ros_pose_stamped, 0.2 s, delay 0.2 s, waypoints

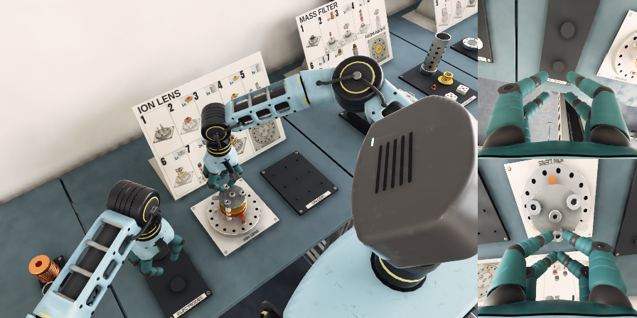R 514 -1 115, 0 0 -100, 12 99 0, 10, tips 18 -12 130, 19 14 130, -19 5 130, -19 -5 130. L 390 239 164, 0 0 -100, 22 -98 0, 25, tips 19 21 131, 19 -21 131, -19 -20 131, -19 20 131. Base. Camera 11 264 892, 54 -34 -77, -57 -82 -4
right_pose: {position: {x: 0.5136, y: -0.0009, z: 0.1146}, orientation: {x: -0.059, y: -0.998, z: 0.001, w: 0.000}}
right_gripper: {position: 0.0100}
right_thumb: {thumb_x: 0.0181, thumb_y: -0.0121, thumb_z: 0.1296}
right_index: {index_x: 0.0186, index_y: 0.0141, index_z: 0.1303}
right_middle: {middle_x: -0.0186, middle_y: 0.0048, middle_z: 0.1295}
right_ring: {ring_x: -0.0186, ring_y: -0.0047, ring_z: 0.1297}
left_pose: {position: {x: 0.3904, y: 0.2388, z: 0.1639}, orientation: {x: -0.994, y: -0.111, z: 0.000, w: 0.001}}
left_gripper: {position: 0.0255}
left_thumb: {thumb_x: 0.0187, thumb_y: 0.0207, thumb_z: 0.1312}
left_index: {index_x: 0.0186, index_y: -0.0209, index_z: 0.1310}
left_middle: {middle_x: -0.0186, middle_y: -0.0204, middle_z: 0.1308}
left_ring: {ring_x: -0.0186, ring_y: 0.0202, ring_z: 0.1307}
base: {forward: 0.0000, left: 0.0000, turn_left: 0.000}

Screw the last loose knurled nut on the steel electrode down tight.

right_pose: {position: {x: 0.5140, y: -0.0027, z: 0.1159}, orientation: {x: -0.090, y: -0.996, z: 0.001, w: 0.001}}
right_gripper: {position: 0.0000}
right_thumb: {thumb_x: 0.0192, thumb_y: 0.0109, thumb_z: 0.1175}
right_index: {index_x: 0.0176, index_y: -0.0221, index_z: 0.1063}
right_middle: {middle_x: -0.0186, middle_y: -0.0280, middle_z: 0.1039}
right_ring: {ring_x: -0.0186, ring_y: 0.0281, ring_z: 0.1040}
left_pose: {position: {x: 0.3899, y: 0.2394, z: 0.1640}, orientation: {x: -0.994, y: -0.111, z: -0.005, w: 0.003}}
left_gripper: {position: 0.0252}
left_thumb: {thumb_x: 0.0187, thumb_y: 0.0206, thumb_z: 0.1312}
left_index: {index_x: 0.0186, index_y: -0.0207, index_z: 0.1310}
left_middle: {middle_x: -0.0186, middle_y: -0.0205, middle_z: 0.1307}
left_ring: {ring_x: -0.0186, ring_y: 0.0205, ring_z: 0.1308}
base: {forward: 0.0000, left: 0.0002, turn_left: 0.001}
